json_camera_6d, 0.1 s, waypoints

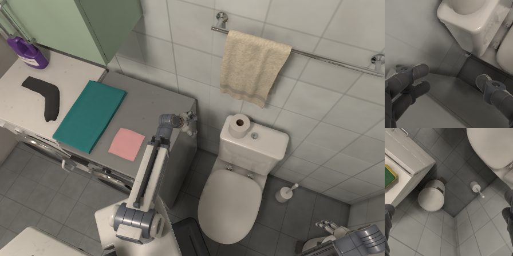R 511 419 967, 3 44 90, -38 -83 41, 126, tips 0 -75 146, 12 74 147, -12 74 147. L 7 -24 1394, 47 3 88, 13 99 -10, 55, tips 0 42 146, 12 -31 147, -12 -30 147. Camera 2214, -3 -44 -90
{"right": {"position": [0.511, 0.419, 0.967], "rotation": [-0.924, 0.354, -0.145, -0.381, -0.827, 0.413], "gripper": 0.126, "thumb": [0.000, -0.075, 0.146], "index": [0.012, 0.074, 0.147], "middle": [-0.012, 0.074, 0.147]}, "left": {"position": [0.007, -0.024, 1.394], "rotation": [0.873, -0.160, -0.461, 0.127, 0.987, -0.101], "gripper": 0.055, "thumb": [0.000, 0.042, 0.146], "index": [0.012, -0.031, 0.147], "middle": [-0.012, -0.030, 0.147]}}

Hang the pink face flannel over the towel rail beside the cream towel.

{"right": {"position": [0.511, 0.419, 0.967], "rotation": [-0.924, 0.354, -0.144, -0.381, -0.827, 0.413], "gripper": 0.126, "thumb": [0.000, -0.075, 0.146], "index": [0.012, 0.074, 0.147], "middle": [-0.012, 0.074, 0.147]}, "left": {"position": [-0.071, -0.023, 1.390], "rotation": [0.933, 0.024, -0.359, -0.061, 0.994, -0.092], "gripper": 0.037, "thumb": [0.000, 0.027, 0.146], "index": [0.012, -0.026, 0.146], "middle": [-0.012, -0.026, 0.146]}}
